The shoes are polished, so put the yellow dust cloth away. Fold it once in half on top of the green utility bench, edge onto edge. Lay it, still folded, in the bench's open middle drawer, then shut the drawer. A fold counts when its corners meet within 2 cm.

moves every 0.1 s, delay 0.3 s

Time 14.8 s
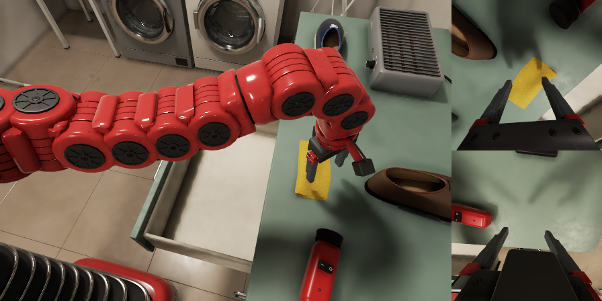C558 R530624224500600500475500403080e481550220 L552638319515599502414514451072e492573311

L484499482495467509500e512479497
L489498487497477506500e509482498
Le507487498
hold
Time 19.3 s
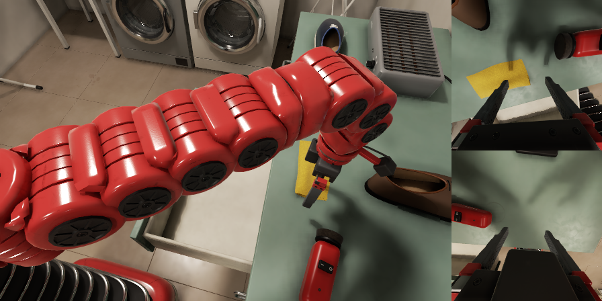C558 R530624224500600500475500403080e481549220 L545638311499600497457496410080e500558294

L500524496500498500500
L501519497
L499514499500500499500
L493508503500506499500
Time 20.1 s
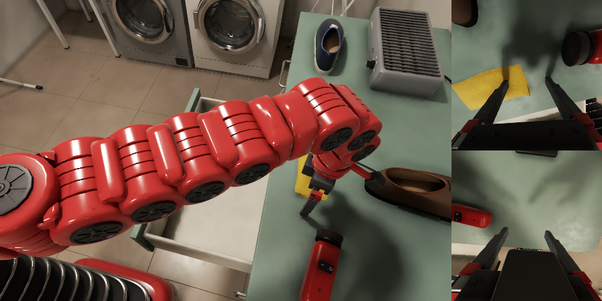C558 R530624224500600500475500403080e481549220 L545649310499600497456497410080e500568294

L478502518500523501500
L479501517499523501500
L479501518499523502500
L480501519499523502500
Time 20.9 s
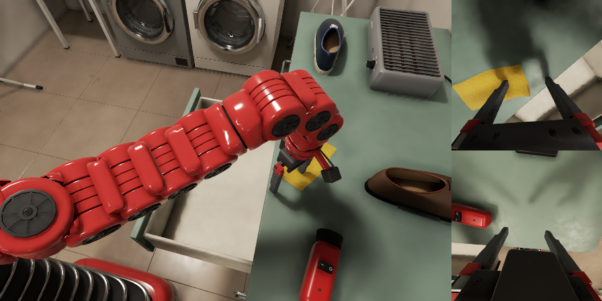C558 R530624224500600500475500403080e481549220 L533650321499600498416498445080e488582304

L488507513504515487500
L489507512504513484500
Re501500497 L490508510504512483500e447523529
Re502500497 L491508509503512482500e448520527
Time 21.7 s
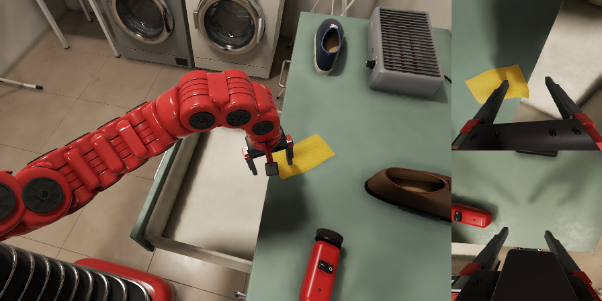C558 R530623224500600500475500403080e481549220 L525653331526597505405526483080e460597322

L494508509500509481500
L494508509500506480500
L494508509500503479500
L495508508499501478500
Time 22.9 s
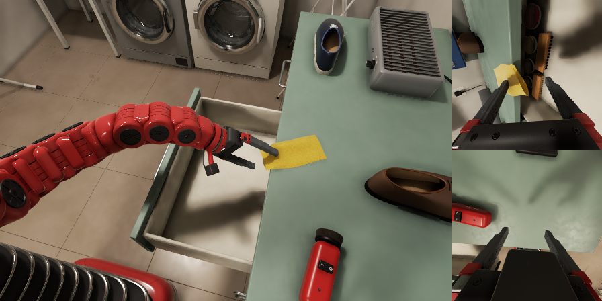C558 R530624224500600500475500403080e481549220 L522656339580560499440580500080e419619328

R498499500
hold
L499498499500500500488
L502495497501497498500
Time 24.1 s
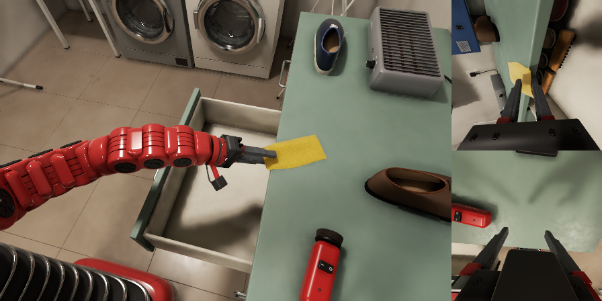C558 R530624224500600500475500403080e481549220 L525650337586547517453588491020e417625318

hold
hold
hold
L494491501499499505500
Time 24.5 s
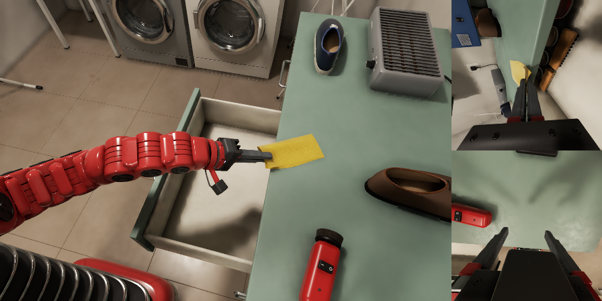C558 R530623224500600500475500403080e481550220 L524649336586546522455589488002e416627315

L487481503497497510500
L480473510496494514500
L475473516495491515500
L471482525494488516500
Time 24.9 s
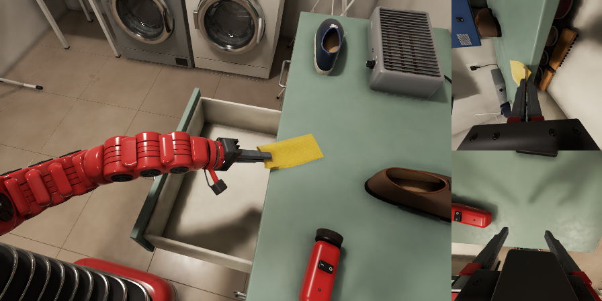C558 R530624224500600500475500403080e481550220 L523648337585547522454588488002e416627316

L472490531494485514500
L473498536493483514500e517483515
L475503536493482513500e517485515
L481505535494482512500e522485515
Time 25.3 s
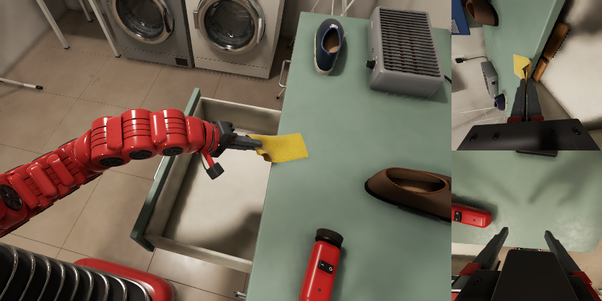C558 R530624224500600500475500403080e481550220 L516640342574561527443579478002e420620319

L487509533494481511500
L496513530493481510500
L503516528493481509500
L509519526493481508500
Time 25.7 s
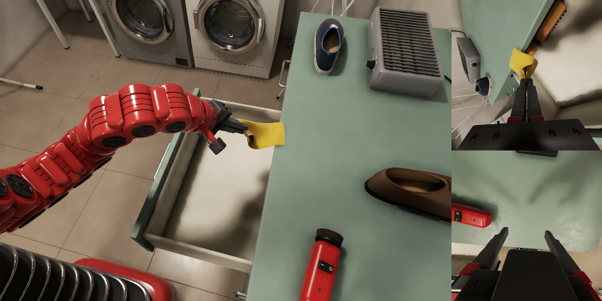C558 R530624224500600500475500403080e481550220 L507640354558574535438567459002e425615324

L512520525494481507500
L513519522494482507500
L511516518495484506500
L508510511497489504500
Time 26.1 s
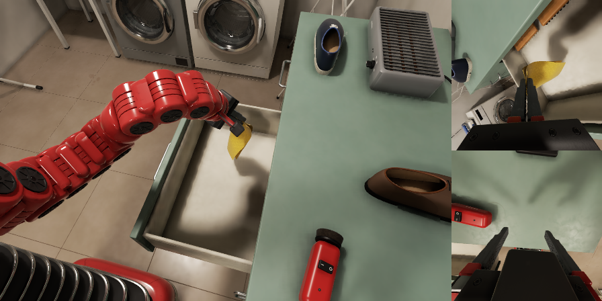C558 R530624224500600500475500403080e481550220 L508647365540583539443556440002e437611327

hold
hold
hold
hold
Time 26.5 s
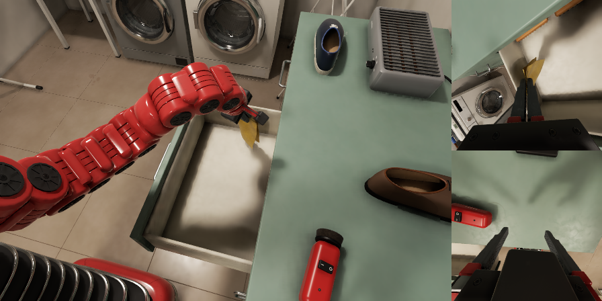C558 R530624224500600500475500403080e481550220 L512653373526588539452547426002e451608328

hold
hold
hold
hold
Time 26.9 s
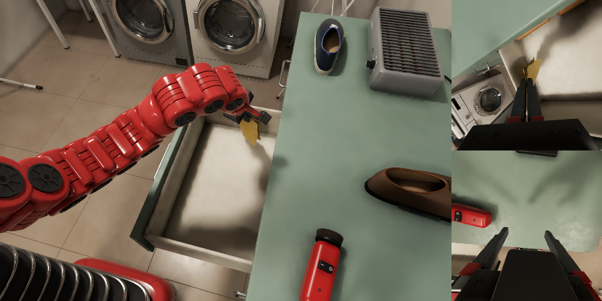C558 R530624224500600500475500403080e481550220 L512654373525588540453547425002e452608327

hold
hold
hold
hold
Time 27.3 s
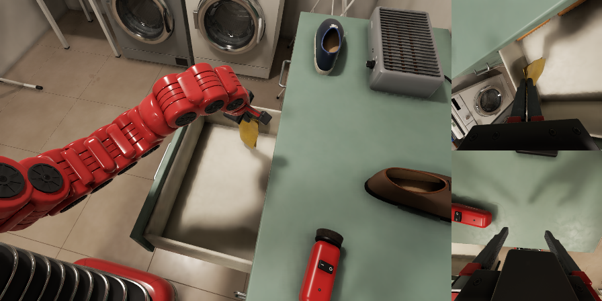C558 R530624224500600500475500403080e481550220 L512654373525588540453547425002e452608327

hold
hold
hold
hold
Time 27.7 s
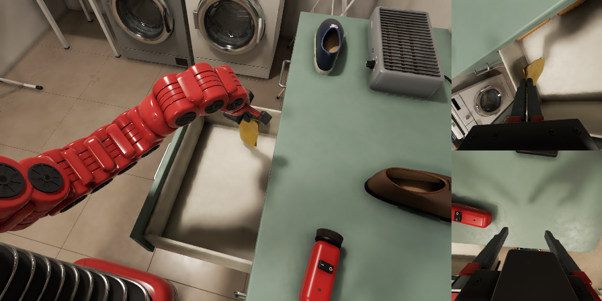C558 R530624224500600500475500403080e481550220 L512654373525588540453547425002e452608327

hold
hold
hold
hold
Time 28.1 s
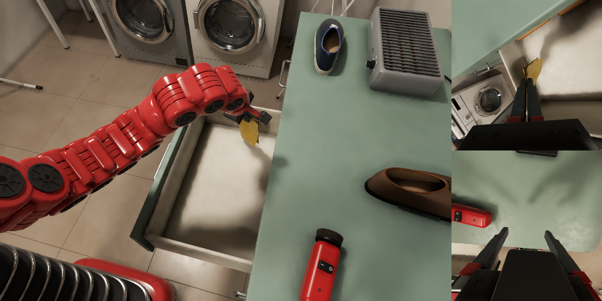C558 R530624224500600500475500403080e481550220 L512654373525588540453547425002e452608327

hold
hold
hold
hold
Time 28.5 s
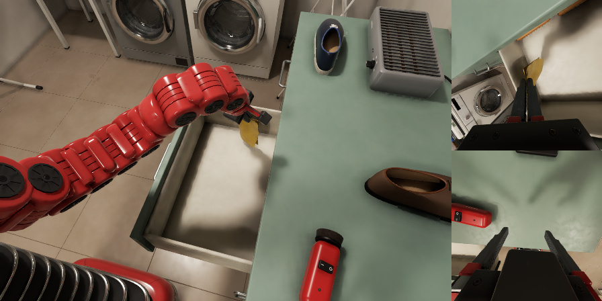C558 R530624224500600500475500403080e481550220 L512654373525588540453547425002e452608327

hold
L495507492
L490515483
L484520474
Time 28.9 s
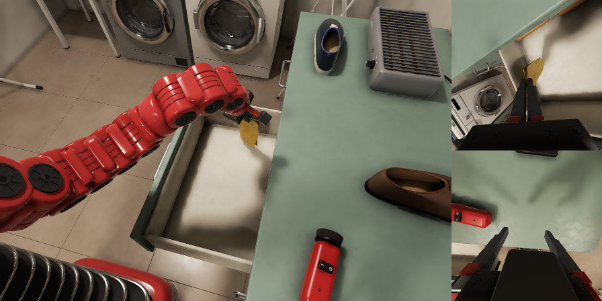C558 R530624224500600500475500403080e481550220 L512654373525588540453547425002e452608327

L481520470
L478522468
L479522469500500499500e475520483
L478525470501500499500e473521482
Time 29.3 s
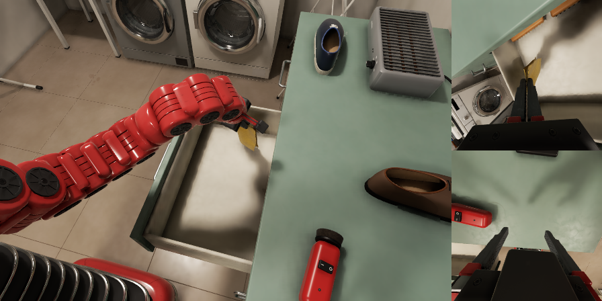C558 R530624224500600500475500403080e481550220 L510658368525588540453547426002e448612324

L480526471502500498500e473521481
L481528471503500498500
L481529472503500498500
L482528472503500498500
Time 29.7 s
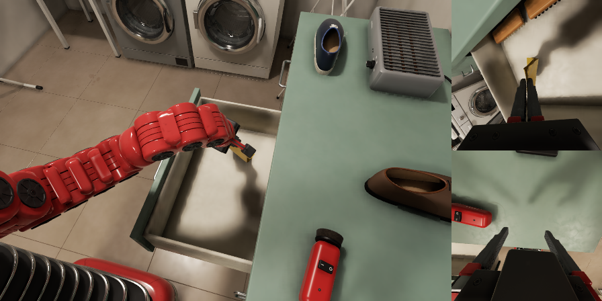C558 R530624224500600500475500403080e481550220 L503666357526587541453548426002e439620318

L482528472503500498500
L483528473503500497500
L481528473503500498500
L484523478503500498500
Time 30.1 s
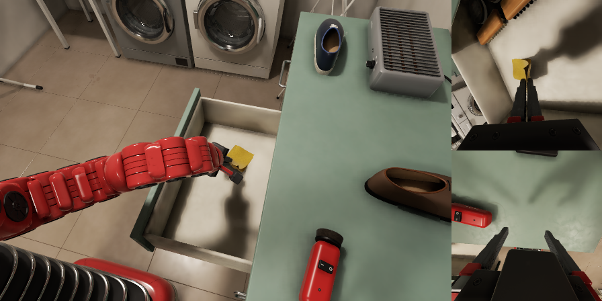C558 R530624224500600500475500403080e481550220 L497676347528585544454552428002e429627310

L488517482502500498500e485509489
L493510489
hold
L498500499
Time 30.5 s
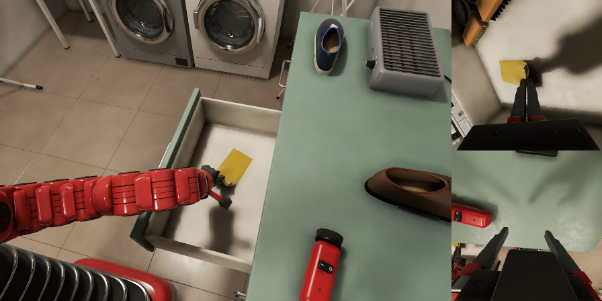C558 R530624224500600500475500403080e481550220 L491686338530583547456556430002e421634302

hold
hold
L499497499501500500513
L499496498501500500523
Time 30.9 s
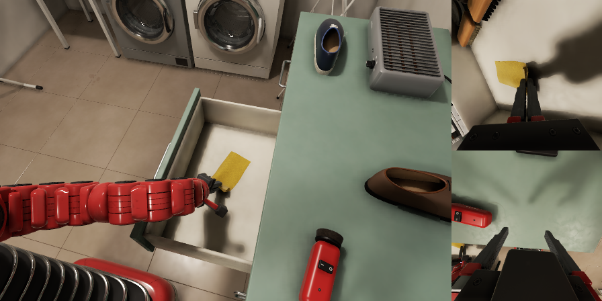C558 R530624224500600500475500403080e481550220 L489689336531582548457557430002e419635301

L496494495
L493490491500500500524
L491482490
L491473493499500499500
L494462504497501496500
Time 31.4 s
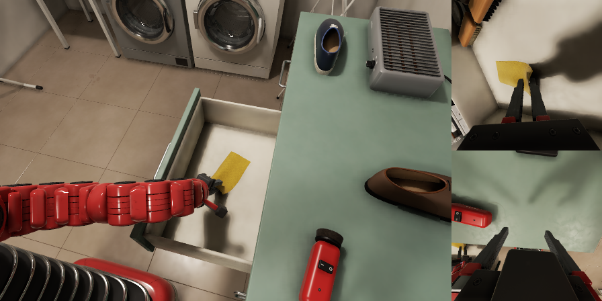C558 R530624224500600500475500403080e481550220 L489688335531582548457557431020e418635301

L496456518494502493495
L498452529492503491500e491485518
L498451535491503489495e493486521
L498449537491503489500
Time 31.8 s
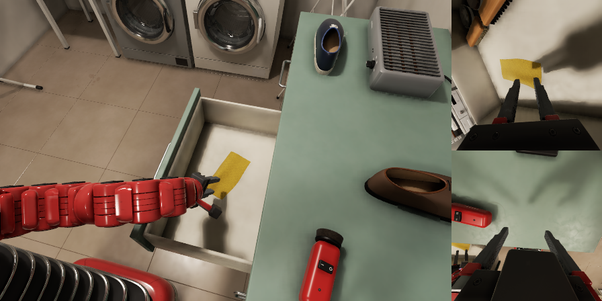C558 R530624224500600500475500403080e481550220 L486680333532582547457557430029e415632300

L495450538491503488495
L485454538490503488500e491487529
L472463535489502489494e474486535
L459475530489501491500e456485535
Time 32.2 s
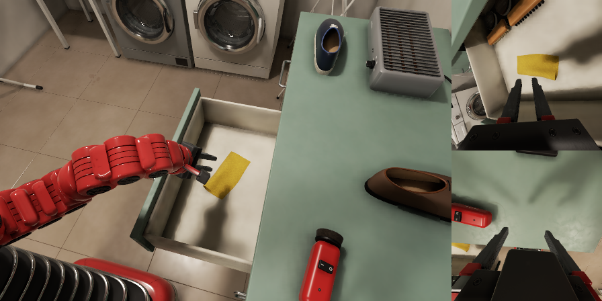C558 R530624224500600500475500403080e481550220 L486664343543582537461554425022e412627306

L449487524489501493497e444486529
L443495519488501494500e437486522
L442498518488501494495e438485518
L444506517488500494500e447491510
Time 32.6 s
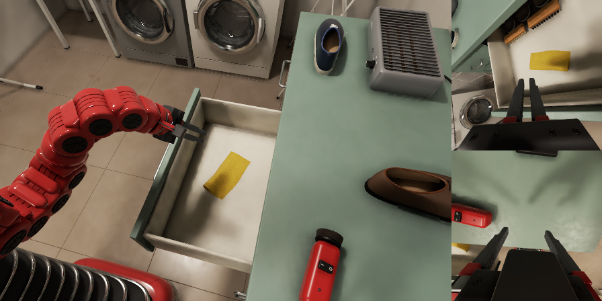C558 R530624224500600500475500403080e481550220 L478650356555580525466549420011e405623317

L450515514490500495500
L465527510493500497500
L480537505
L491540502499500500500
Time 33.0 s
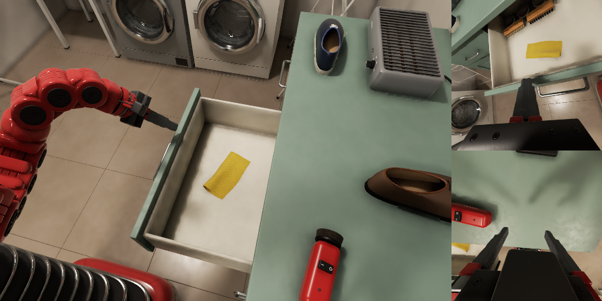C558 R530624224500600500475500403080e481550220 L458650363561578513468539414000e384618323

L497534499
L498521498
hold
L499502499
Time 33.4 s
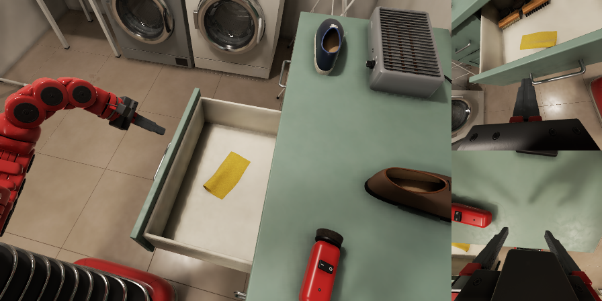C558 R530624224500600500475500403080e481550220 L449661366564577508469535411000e378622321

hold
hold
hold
hold
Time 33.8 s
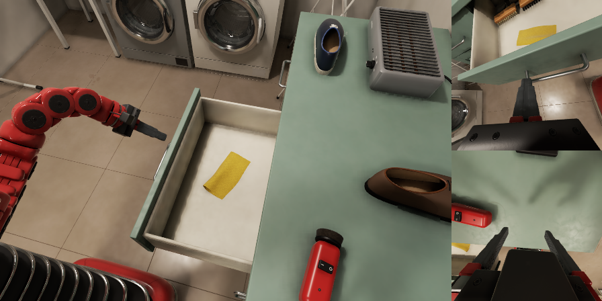C558 R530624224500600500475500403080e481550220 L449667365564577508469535411000e378624319

L508498497
L517498495
L523498493
L526498493499500500500
L530498492
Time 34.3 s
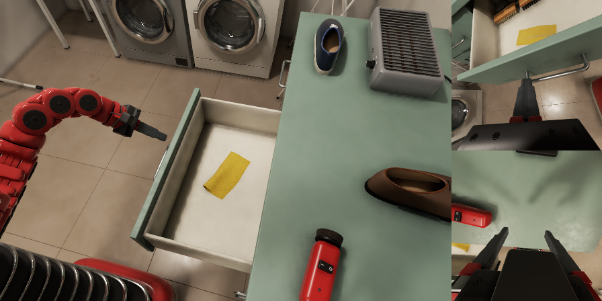C558 R530624224500600500475500403080e481550220 L449667365563577508469535411000e379624319

L536498490
L500500499500500500510
L500499499500500500505
hold
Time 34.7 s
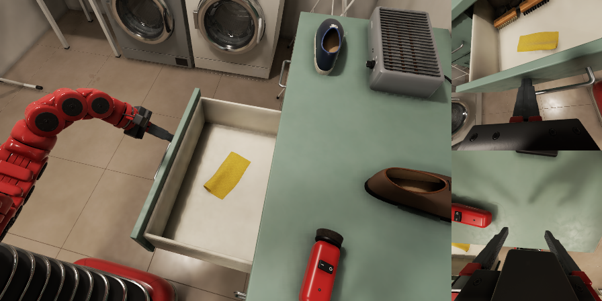C558 R530624224500600500475500403080e481550220 L457667363563577508469534411000e383625320

hold
hold
hold
L500498499
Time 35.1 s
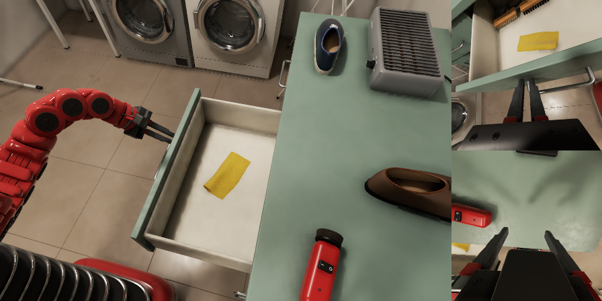C558 R530624224500600500475500403080e481550220 L457667363563577508469534411003e383625320

L501498499
L502499499
L503499498
L504499498
L505499498
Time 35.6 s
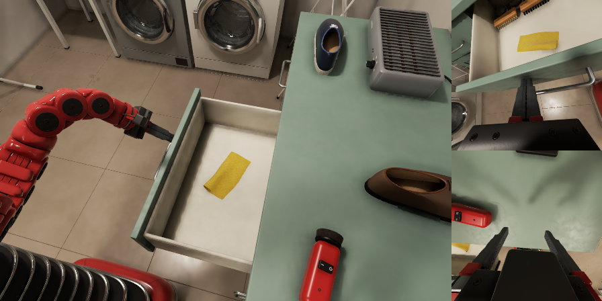C558 R530624224500600500475500403080e481550220 L457667363563577508469534411000e383625320

L504499498
L503499498
hold
hold
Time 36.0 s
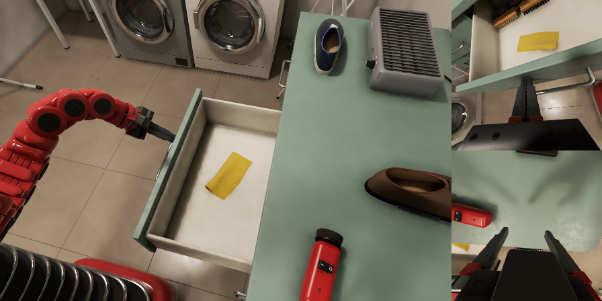C558 R530624224500600500475500403080e481550220 L458667363563577508469534411000e384625320

hold
L503499499
L506499498
L511499496
L516499495
L521498494
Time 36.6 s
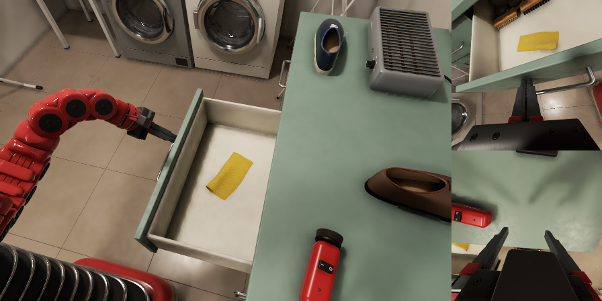C558 R530624224500600500475500403080e481550220 L459667363563577508469534411000e385625320

L526498492
L532498491
L536498490
L539498489
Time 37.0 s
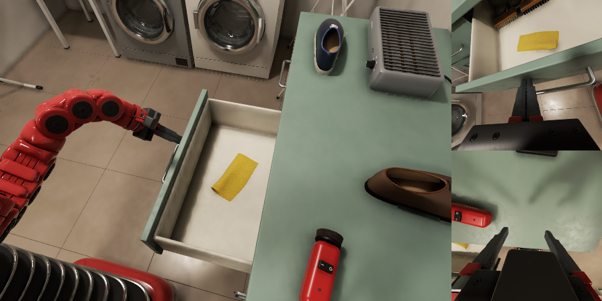C558 R530624224500600500475500403080e481550220 L464667362563577508469534411000e388626321

L542498488
L543498488
L544498488e532500503
L544497487
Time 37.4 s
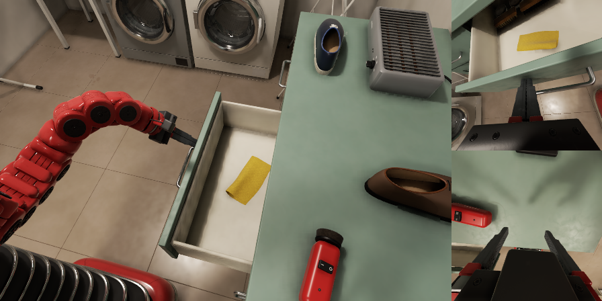C558 R530624224500600500475500403080e481550220 L476667359563578508469534411000e397627322

L544497487
L543498487
L543498487
L541498487
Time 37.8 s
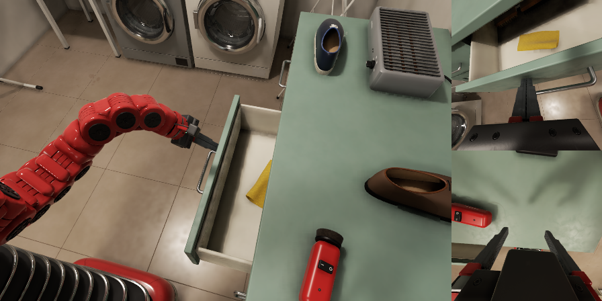C558 R530624224500600500475500403080e481550220 L491667355563577508469534411000e408627323

L539498488
L536498489
L532498490
L527498492
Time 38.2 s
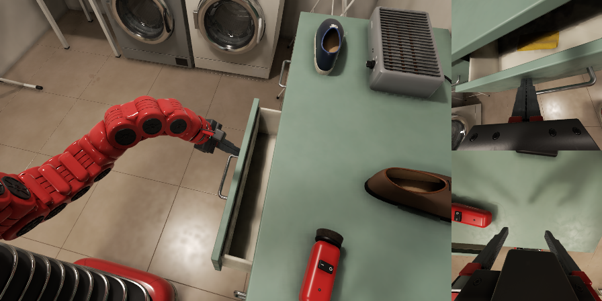C558 R530624224500600500475500403080e481550220 L506667351563578508469534411000e421627322

L523497493
L520497494
L517498494
L513498495500500499500
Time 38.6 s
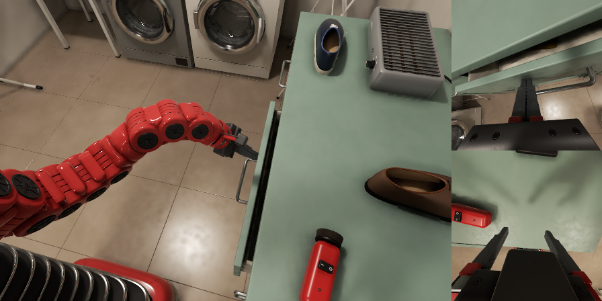C558 R530624224500600500475500403080e481550220 L518667348563577507469534411000e432626321

L510499496
L508499497
L507499498
L506498498
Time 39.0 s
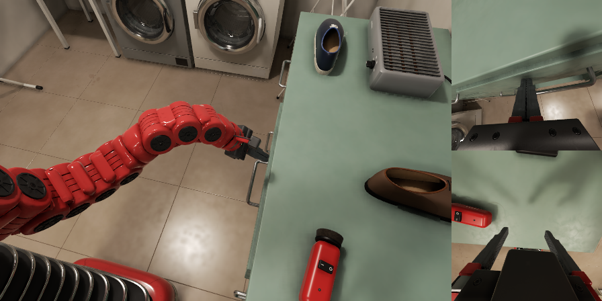C558 R530624224500600500475500403080e481550220 L525667346563577508469534411000e438625320

L505498498
L505497498
L504497499
L503497499
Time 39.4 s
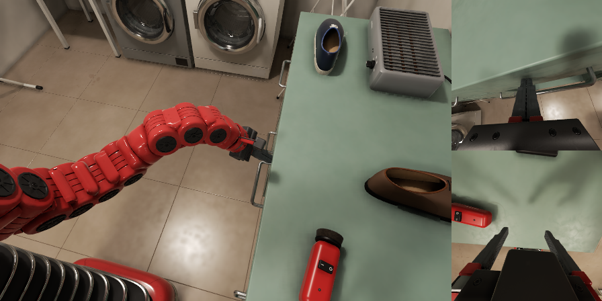C558 R530624224500600500475500403080e481550220 L528667345563577508469534411000e440625320

hold
hold
L488495502500500499513e488500505
L474491506500500499540
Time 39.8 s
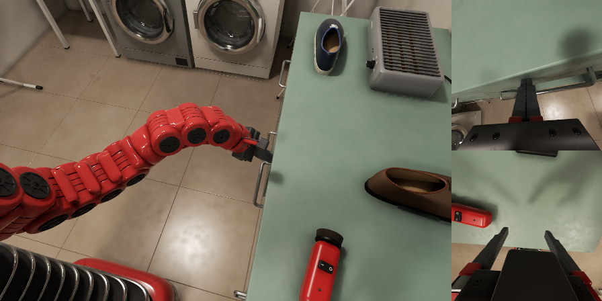C558 R530624224500600500475500403080e481550220 L529667345563577508469534411000e442625320

L460484510
L453477512500500500540
L450472512500501500540
L453470512499501501540
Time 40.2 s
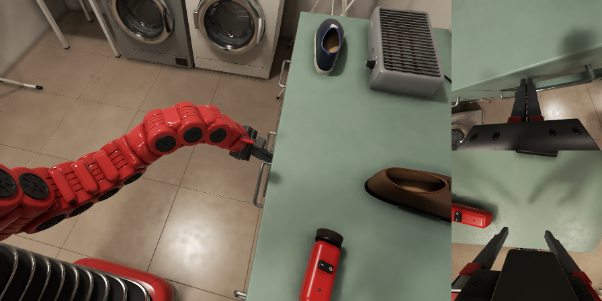C558 R530624224500600500475500403080e481550220 L526666346563577508470534411009e438625321

L462474510499501501528
L472480507
L484489504500500500500
L492495501
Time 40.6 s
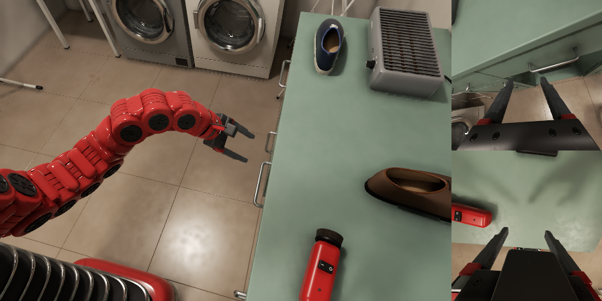C558 R530624224500600500475500403080e481550220 L510657350564576508470535411066e425623324

hold
hold
hold
hold
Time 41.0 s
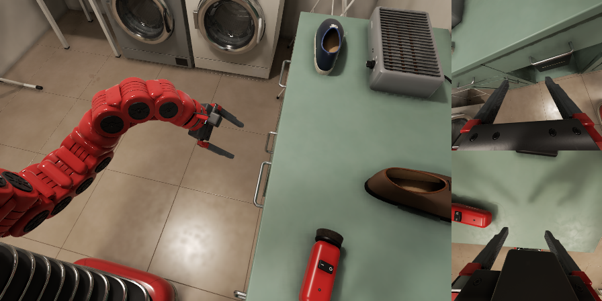C558 R530624224500600500475500403080e481550220 L503652352564577508469535411080e421622325

hold
hold
hold
hold
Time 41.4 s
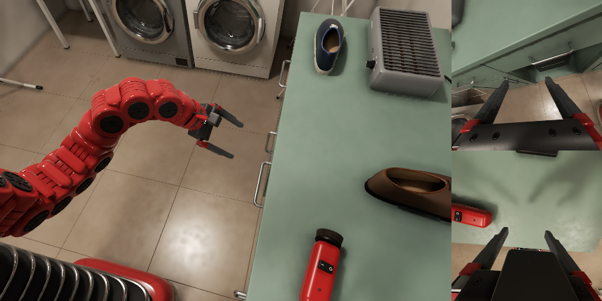C558 R530624224500600500475500403080e481550220 L503652352564577508469535411080e420622325

hold
L499498500
hold
hold
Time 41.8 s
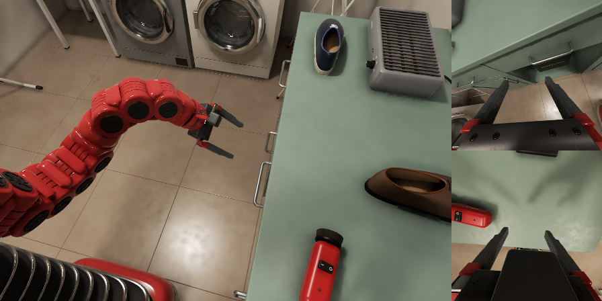C558 R530624224500600500475500403080e481550220 L503652352564577508469535411080e421622325

done
